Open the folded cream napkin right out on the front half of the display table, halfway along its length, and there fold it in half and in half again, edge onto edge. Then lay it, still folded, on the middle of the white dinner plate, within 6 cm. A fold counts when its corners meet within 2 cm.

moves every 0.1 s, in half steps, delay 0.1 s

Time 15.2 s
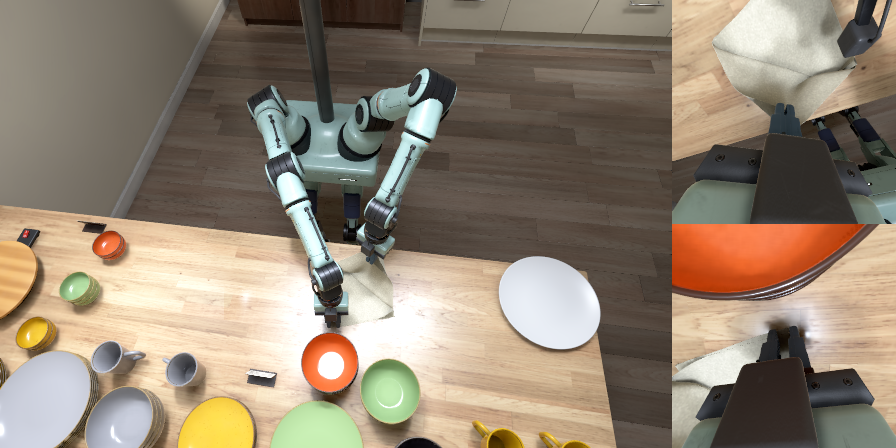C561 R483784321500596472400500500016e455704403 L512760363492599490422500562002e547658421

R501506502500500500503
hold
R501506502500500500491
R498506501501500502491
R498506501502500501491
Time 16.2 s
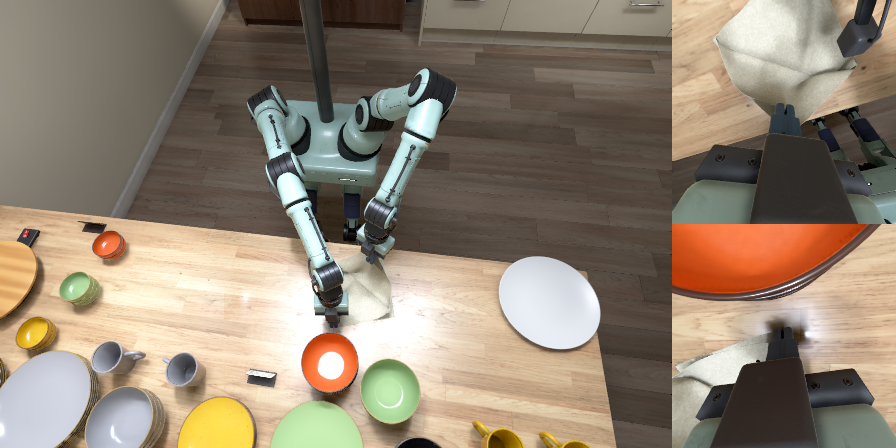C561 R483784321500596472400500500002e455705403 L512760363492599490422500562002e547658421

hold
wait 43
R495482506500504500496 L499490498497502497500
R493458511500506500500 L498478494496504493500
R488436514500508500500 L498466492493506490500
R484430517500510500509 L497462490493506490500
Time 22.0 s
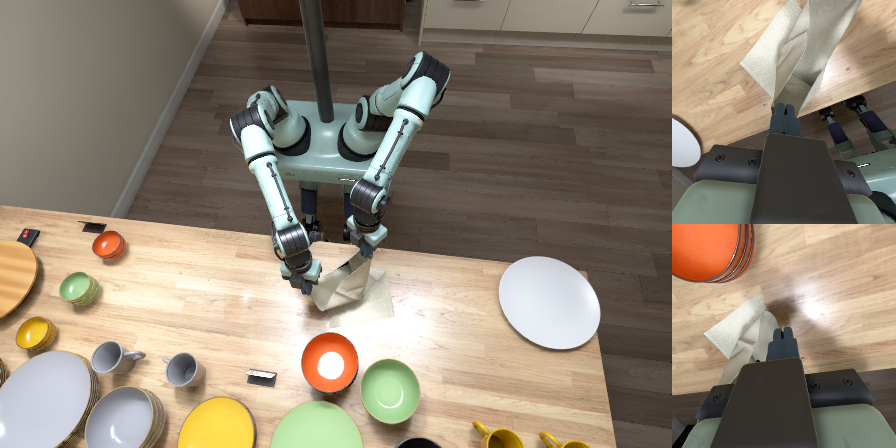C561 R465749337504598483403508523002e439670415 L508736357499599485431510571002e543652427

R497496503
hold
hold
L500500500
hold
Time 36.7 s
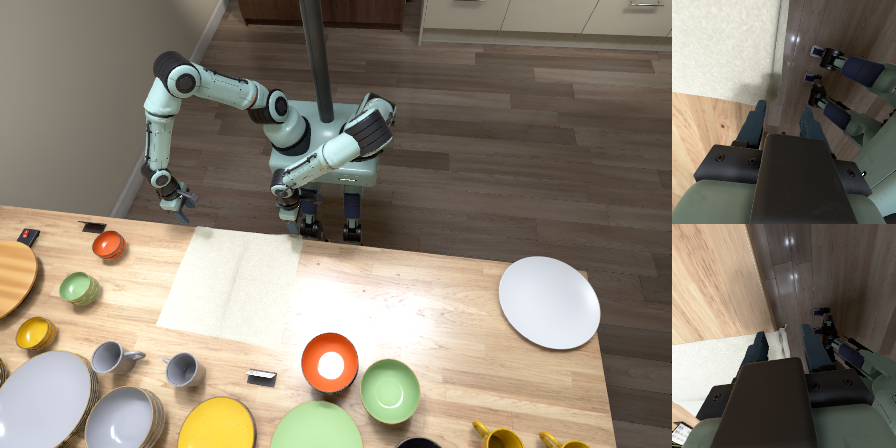C561 R357774414500600500516500599050e392657446 L452774403500600500516500599050e511669403

R504494465497478505500 L490494466497478503500
R507490446497464505500 L484488446495466506500
R507486435497458505500 L481486437495460506500
R509486433497456505500 L480486435496460507500
R509486433496456507500 L480488435496460507500
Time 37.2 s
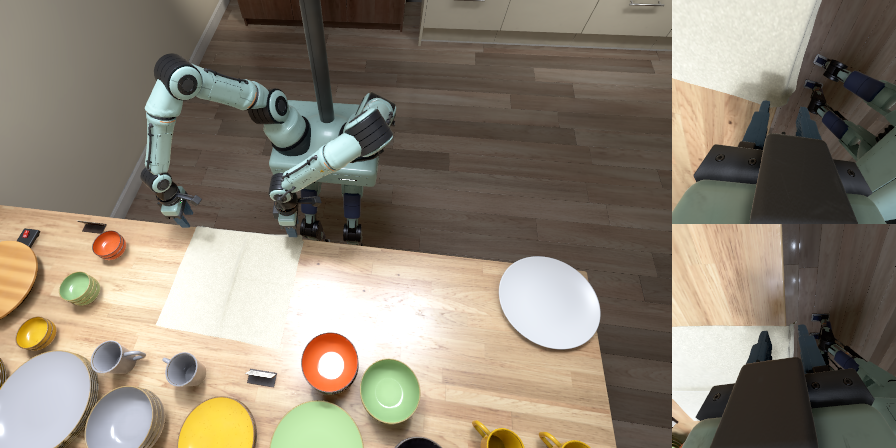C561 R359772405497600498495502600040e393657444 L449772394497600497496502600040e511669403

R507490435496456507500 L482490434496460507500
R509492434495456506500 L482492434495460506500
R507496433495456506500 L480494433495460506500
R507500433495458506500 L480500433496460507500
R506506431496458507500 L480506433496460507500e487524485
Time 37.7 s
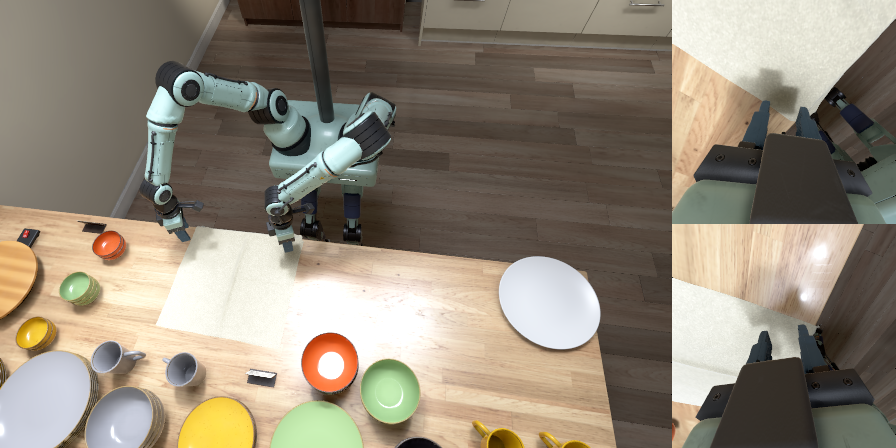C561 R360770392494600494465504594040e394659440 L446770381494600494469504595040e509671402

R505512427496458507500 L479512429496460507500
R506518425496456507500 L478518427496460507500
R505524425496456507500 L475524426497460509500
R505528425494458508500 L476528428497460509500
R505530425494458508500 L476530428497460509500
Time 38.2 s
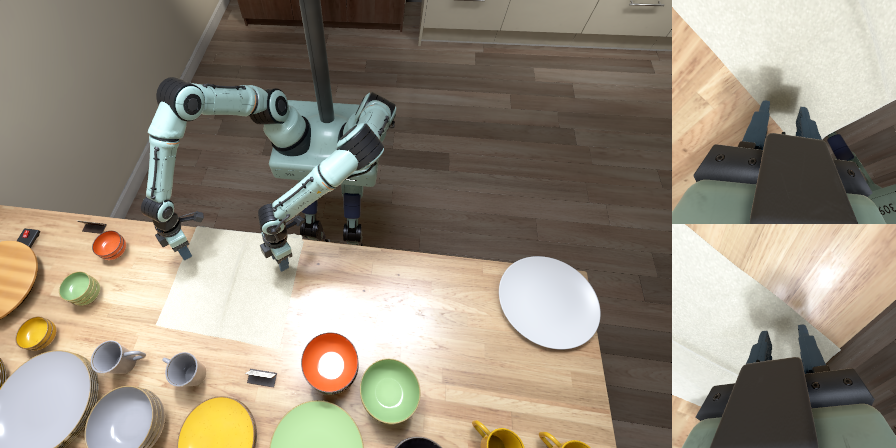C561 R362773376492599489436503577040e394665433 L441773365491599489441504581040e505677398

R505530425496458507500 L476530428497460509500
R505530427497456509500 L475530426497460509500
R504532436496462507500 L478530436496466507500
R504532451495472506500 L485532450497474505500
R501532470499484502500 L491532471497484503500
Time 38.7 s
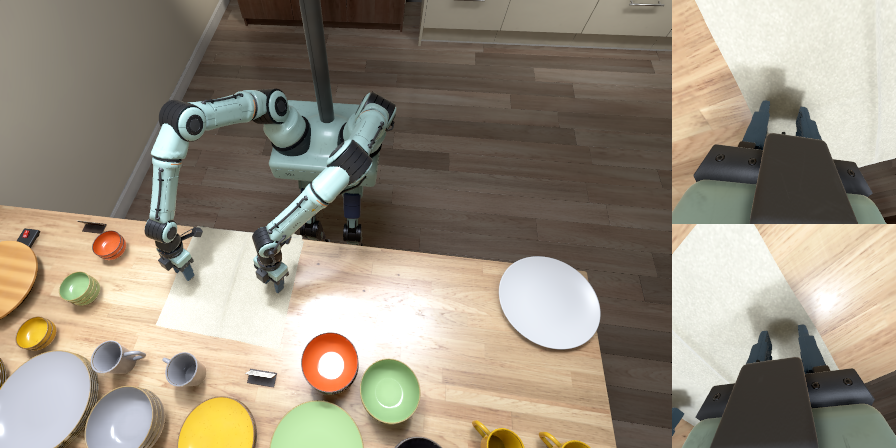C561 R363780359490598483414501551040e392677423 L435780348489598484419500558040e497689394

R502530487499492502500 L496532487
R501526498 L499524496
hold
L501508502
hold
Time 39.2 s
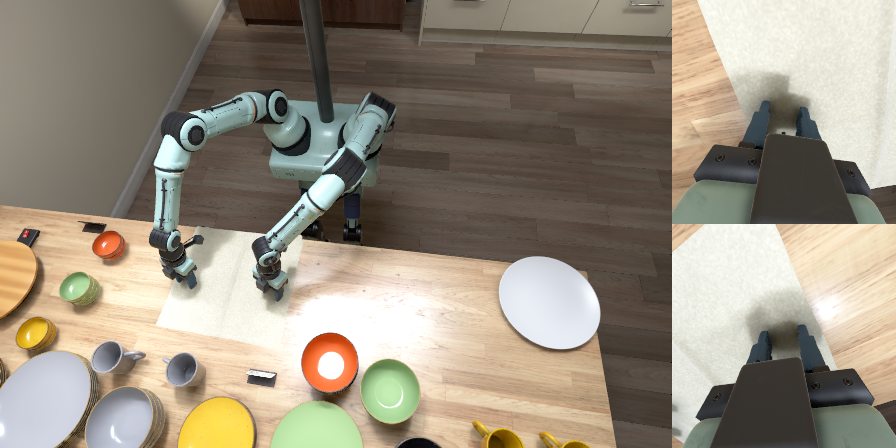C561 R363785357490598481411500546040e392680421 L435785346489598482416500554040e495692394

hold
R498504494 L499506496
R498504488 L500504492
R497502476 L496504480
R493502464 L495504470
R493502456 L495504464
R492502454 L495504464
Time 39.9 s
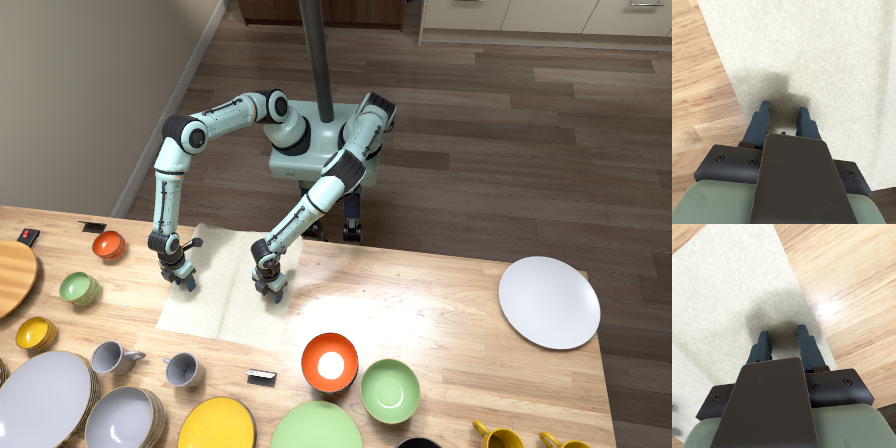C561 R363785352490598481411500546040e392684419 L434785342489598482416500554040e494695393

R495502456 L497504463
R493502456 L495502464
R495494462 L496494468
R495484470 L496484474
R497466482 L498468486
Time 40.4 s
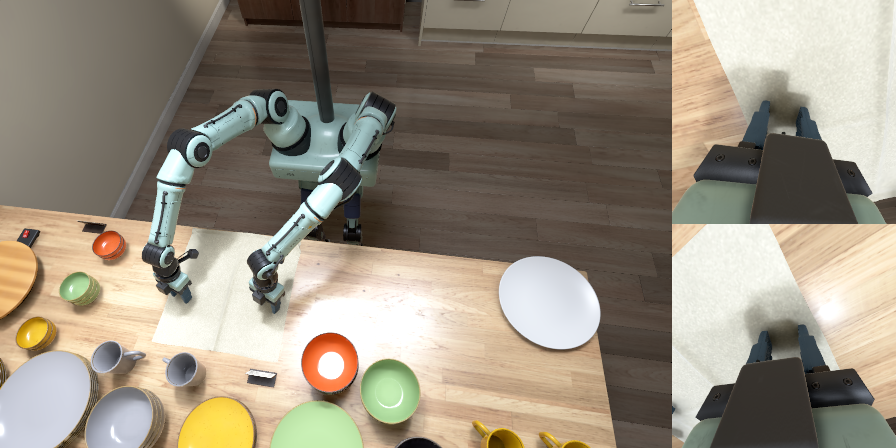C561 R361785344490598482411500546040e393691415 L433785335489598482416500554040e492700393

R499454498500502500500 L502454499500502500500
R500452521501512498500 L508452520501512498500
R501458544503524495500 L514458540503522495500e536452502
R501468565502536493500 L522468558502532493500e545446503
R502474577503542491500 L527474569502538493500
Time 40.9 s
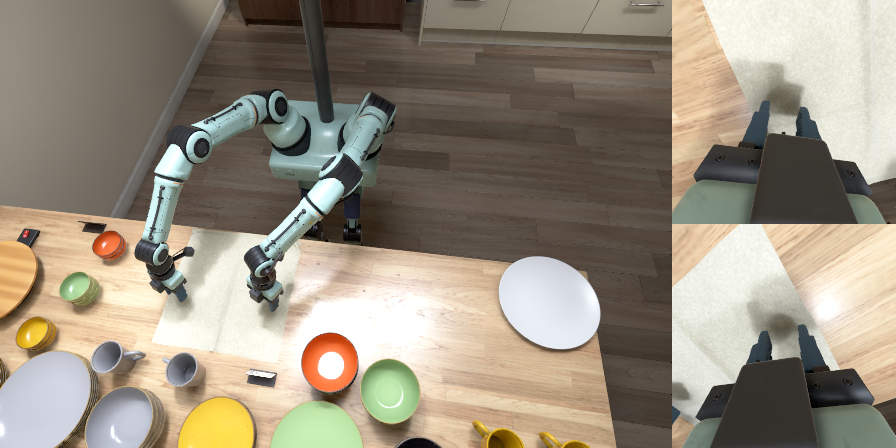C561 R361776345490598483414501551040e393686417 L434777337489598483419501559040e494695393

R505478584503546491500 L530478577503542491500
R503478587503546491500 L530480579503544491500
R503480587503546491500 L528482579503542491500
R503486585503546491500 L528486577503542491500
R503490585505546490500 L528490577503542491500
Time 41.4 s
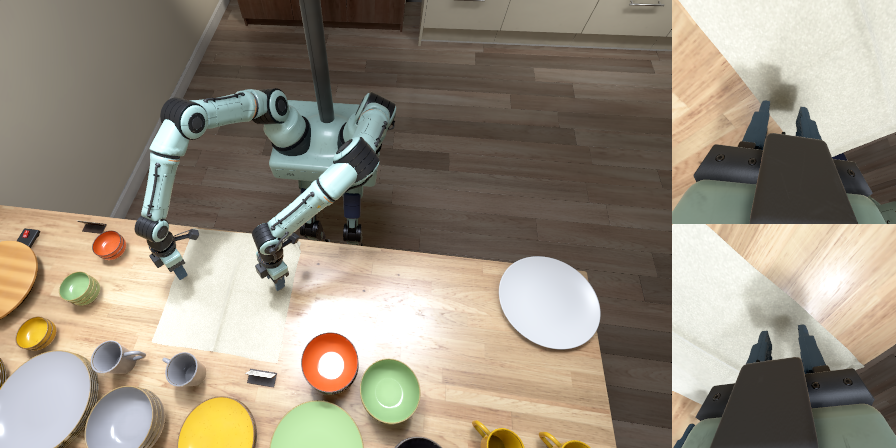C561 R361771363492599487436504577040e394672426 L440771353491599488441504580040e504683395

R502494583506546492500 L527494575505544490500
R500500582506546492500 L526500573505542490500
R501506579504546493500 L524504572506542492500
R499510580505546494500 L523510570504542493500
R499512578505546494500 L523512570505542494500
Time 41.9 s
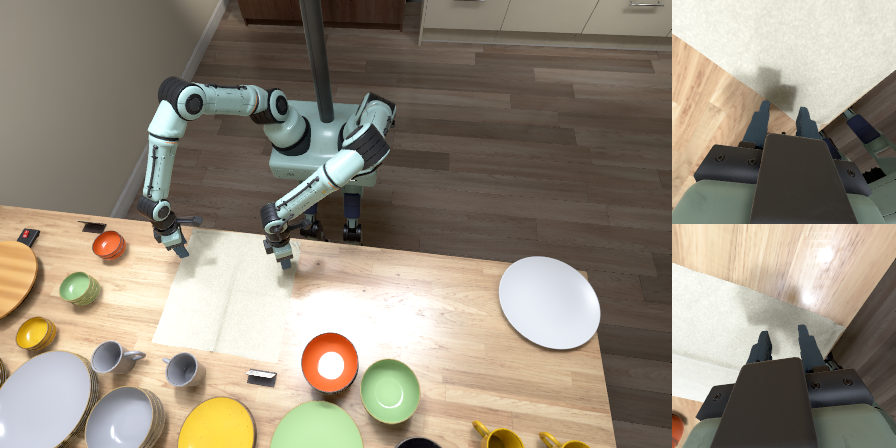C561 R362770383495600493471505595040e395662435 L446770371495600494473505596040e510675399

R500514577506546494500 L525516570506542494500e519494501
R500516575506546492500 L523516570506542494500e517496501
R500516577506544492500 L523518570506544492500
R499516573505542494500 L522516566505542494500
R499510552503530497500 L516510545503528495500
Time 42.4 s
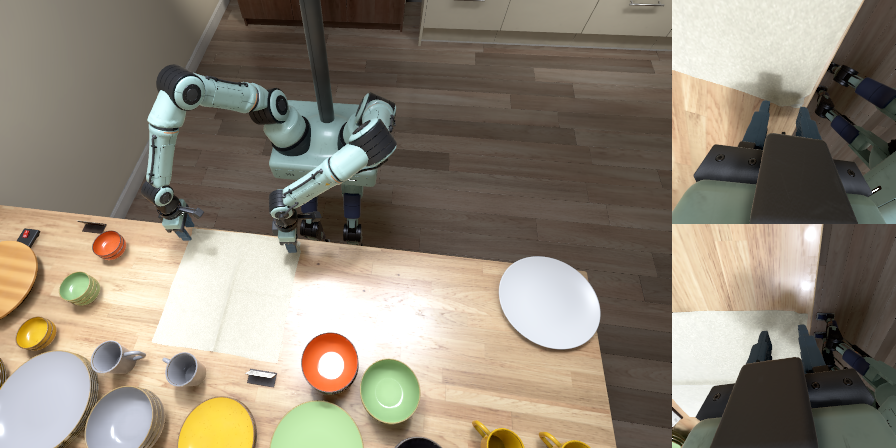C561 R362773398498600498502502600040e395660439 L451773385498600498502502600040e513673400

R499504525 L509504522
hold
hold
hold
R494524502502500499483 L496524499500500500483
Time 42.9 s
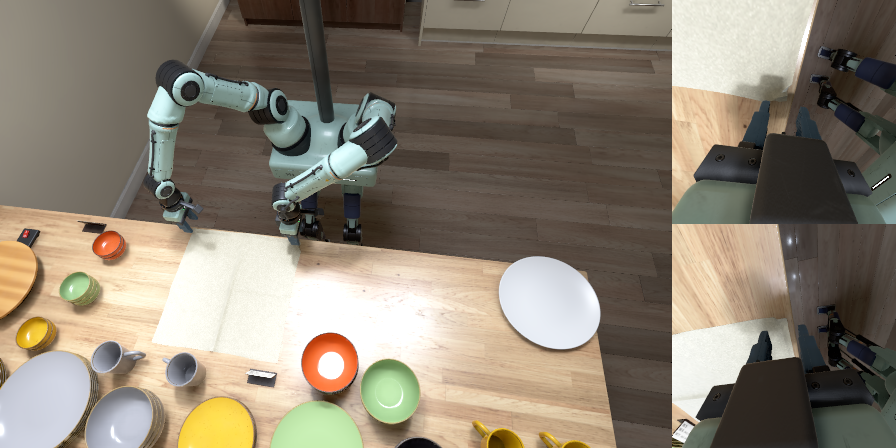C561 R362774404500600500515500599040e394659441 L453775391500600499515501599040e513672400

R488546502 L493544496
R486558502501500498500 L492556494
R487550500 L493548496
R494538502 L496536499
R498528499 L498526501
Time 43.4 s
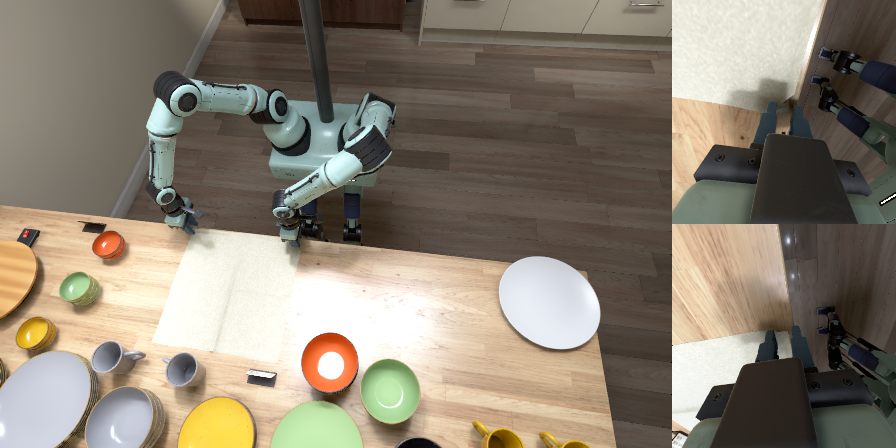C561 R360783405501600501515499599023e391664437 L452783390500600500515500599023e510677398

R500518492 L498516494
R498508486 L499510490
R498508488
hold
hold
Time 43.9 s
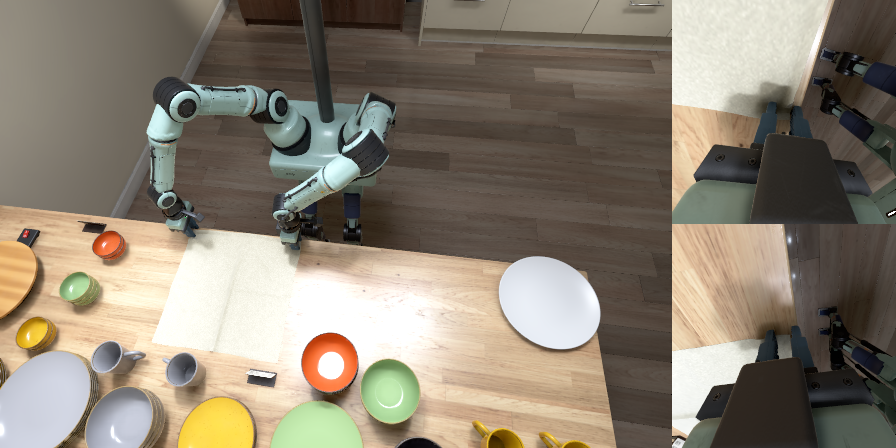C561 R359786403500600500515500599023e390667435 L451786389500600499515501599023e508679397

hold
R501508498500500500478 L501506498502500499490
L501506498502500499490
L501506498502500499490
R501508502 L502506499500500500494
L502506499500500500494
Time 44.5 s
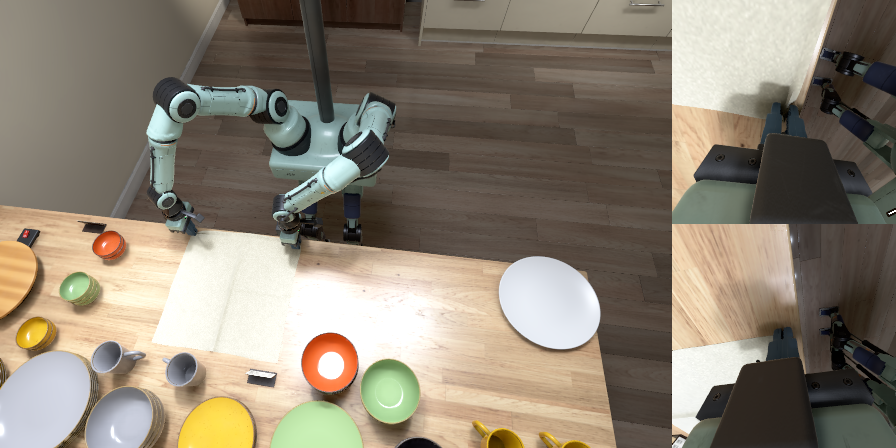C561 R359786403500600499515501599002e390667435 L451786389500600499515501599006e508679396

hold
hold
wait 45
R501472510 L503472510
R503436518 L505434517
R503402522 L503402522500500500490
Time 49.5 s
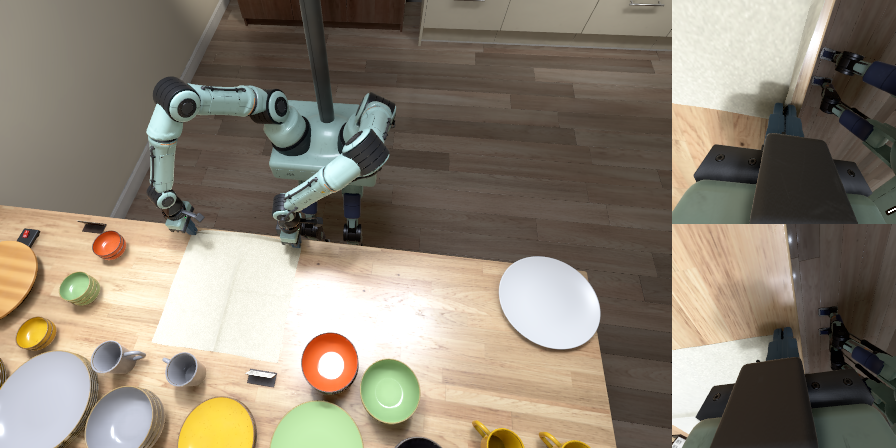C561 R359782404500600500515500599002e391664437 L451781390500600499515501599006e510676398

R506392525 L506392525e537442533
R503394522 L505394524502500499500e536448535
R501394516 L503394518
R502394512 L502394512
R500392508 L500394508
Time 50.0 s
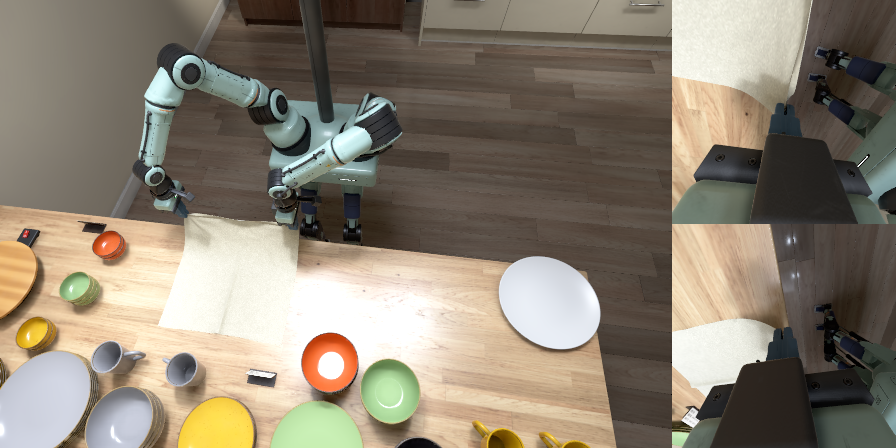C561 R360760408500600500515500599002e396653449 L452760394500600499515501599002e516666405

R501392504 L501392504
R500394500 L501394502
R500394500 L500392500
R498400501 L498398501
R498430501 L500430500
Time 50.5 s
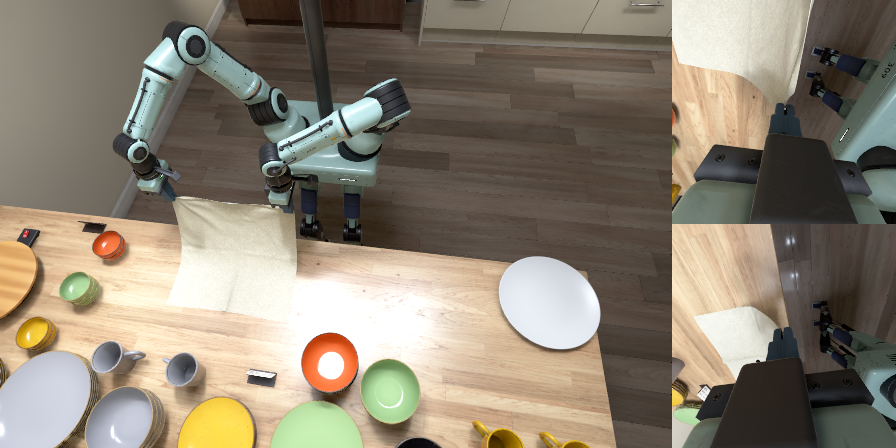C561 R360734409500600500515500599002e399646465 L452734394500600500515500599002e522656415

R500466500 L500466500
L500494500
hold
hold
hold
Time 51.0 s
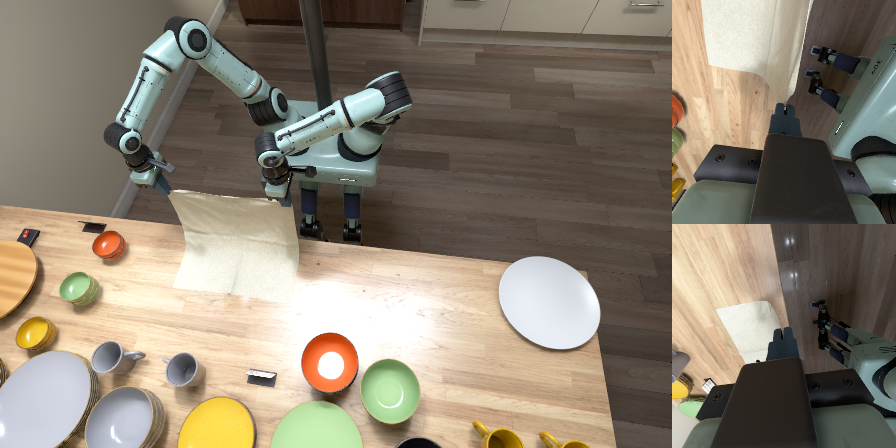C561 R360730409500600500515500599002e400646467 L452730395500600500515500599002e522655417

hold
hold
hold
hold
hold
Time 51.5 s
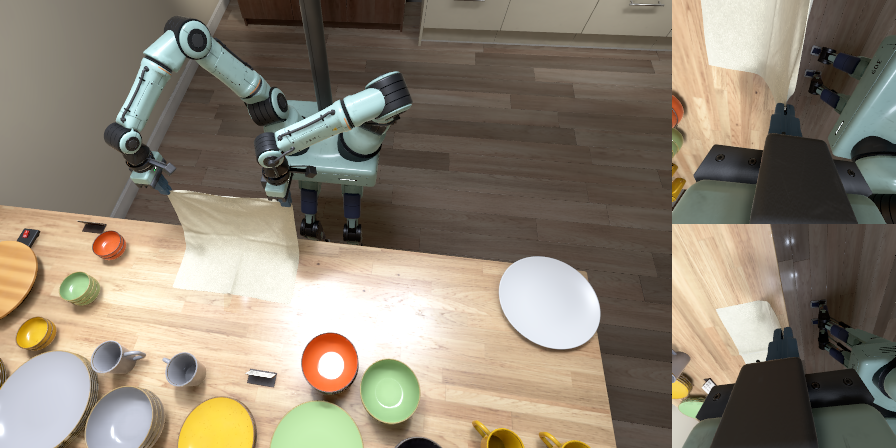C561 R360730409500600500515500599002e400646467 L452730395500600500515500599002e522655416

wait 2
R498504494 L500504494
R496524466 L496524466
R492546433 L492546433
R489564409 L489564407e478556440
R489570401 L488570399
R488574405 L489574403
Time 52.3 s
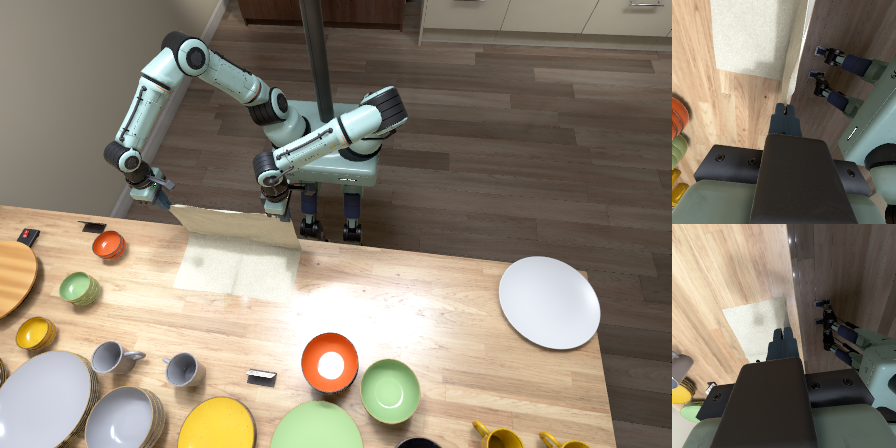C561 R358738397501600500515499599002e399649455 L451737383500600500515500599002e519660411

R490578411 L489578409
R490582417 L490582417
R491584423 L489584424
R492588433 L491588430
R494590439 L493590435
